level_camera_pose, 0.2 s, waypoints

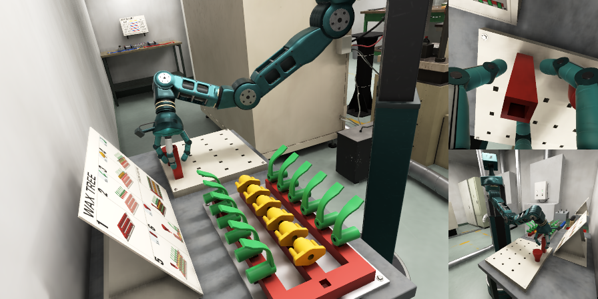R -216 432 838, -2 100 -6, -9 6 99, 48, tips 0 -32 153, 28 16 153, -28 16 152. Base. Camera 1369, -6 44 90, 99 13 0
R446608460498600494491506599048t500500500i500500500m500500500 B500500500

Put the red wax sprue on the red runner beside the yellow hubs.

R446608459498600493490507599048t500499500i501500500
